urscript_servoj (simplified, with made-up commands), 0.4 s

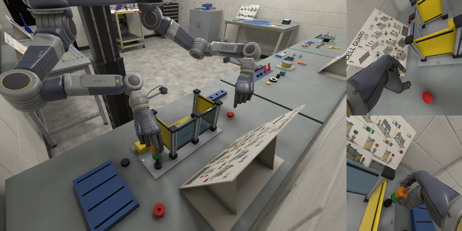R joints 32 68 -104 98 13 -80 96, 549 -113 125, 24 -5 -97, 94 -25 25, 29, tips 15 23 124, 24 67 126, 6 67 125, -10 43 56, -22 41 51. L joints 50 61 -55 55 80 -82 -67, 576 334 134, 0 0 -100, -50 86 0, 17, tips 15 -25 124, 15 -69 125, 6 -44 74, -10 -40 66, -21 -39 60. Torso joints 629. Base. Camera 875 -306 568, -60 50 -63, 64 77 0
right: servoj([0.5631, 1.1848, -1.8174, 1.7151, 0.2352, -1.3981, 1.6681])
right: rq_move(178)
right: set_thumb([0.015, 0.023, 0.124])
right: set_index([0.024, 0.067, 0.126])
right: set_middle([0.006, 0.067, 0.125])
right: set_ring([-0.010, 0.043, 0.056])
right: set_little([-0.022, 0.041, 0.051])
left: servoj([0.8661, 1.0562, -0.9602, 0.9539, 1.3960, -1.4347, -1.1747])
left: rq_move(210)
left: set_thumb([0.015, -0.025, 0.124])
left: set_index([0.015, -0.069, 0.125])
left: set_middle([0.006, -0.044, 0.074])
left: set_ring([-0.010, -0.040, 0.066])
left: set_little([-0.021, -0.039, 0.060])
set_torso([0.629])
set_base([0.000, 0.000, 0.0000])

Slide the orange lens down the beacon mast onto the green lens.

right: servoj([0.5630, 1.1911, -1.8072, 1.7212, 0.2440, -1.4047, 1.6601])
right: rq_move(159)
right: set_thumb([0.015, 0.019, 0.125])
right: set_index([0.024, 0.071, 0.126])
right: set_middle([0.006, 0.071, 0.125])
right: set_little([-0.021, 0.041, 0.051])
left: rq_move(212)
left: set_index([0.016, -0.069, 0.125])
